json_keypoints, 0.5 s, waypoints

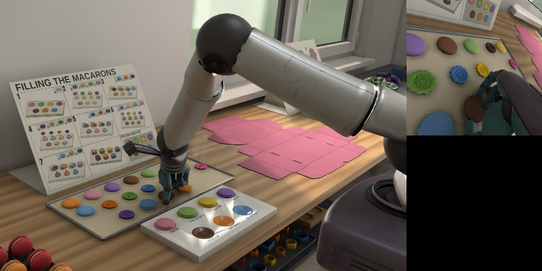R 645 -47 3, 0 0 -100, 63 -78 0, 26, tips 16 18 108, 16 75 108, 6 44 74, -9 40 66, -22 40 59. Camera -111 797 599, 57 -74 -34, -77 -63 7
{"arm": {"points": [645.1, -47.1, 123.3, 630.7, -29.2, 3.2, 659.9, -65.2, 3.3], "thumb": [16.3, 18.1, 107.6], "index": [16.2, 75.1, 108.3], "middle": [6.3, 43.7, 73.7], "ring": [-9.5, 40.0, 65.7], "little": [-21.6, 39.5, 59.3]}}

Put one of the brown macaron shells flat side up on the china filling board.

{"arm": {"points": [645.1, -47.1, 123.2, 632.1, -30.9, 3.2, 658.5, -63.5, 3.2], "thumb": [15.8, 20.3, 106.0], "index": [17.2, 70.1, 107.3], "middle": [6.6, 43.8, 69.1], "ring": [-10.5, 40.4, 61.0], "little": [-21.4, 39.5, 55.9]}}
